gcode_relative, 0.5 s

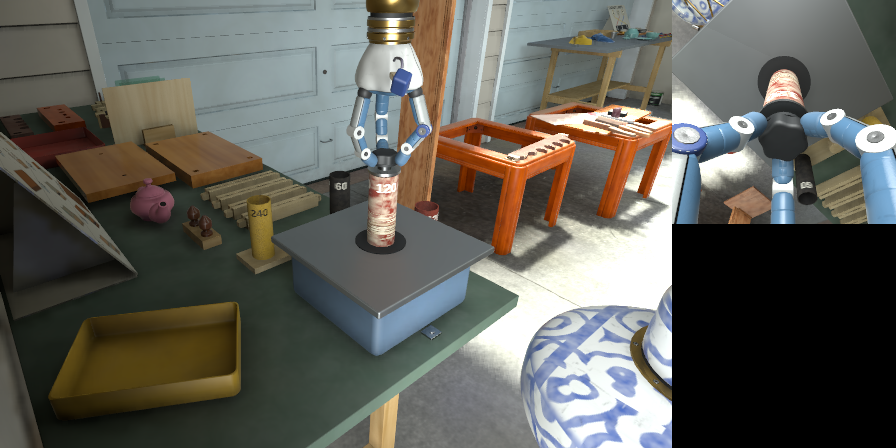R 475 104 144, 0 0 -100, 91 42 0, 30, tips 0 -23 146, 20 11 146, -20 11 146. Camera 39 538 357, 69 -55 -47, -62 -78 0

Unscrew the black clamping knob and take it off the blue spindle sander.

G91 G1 X0.3 Y-0.1 Z-0.5 A0.0 B-0.1 C57.5 S15.3
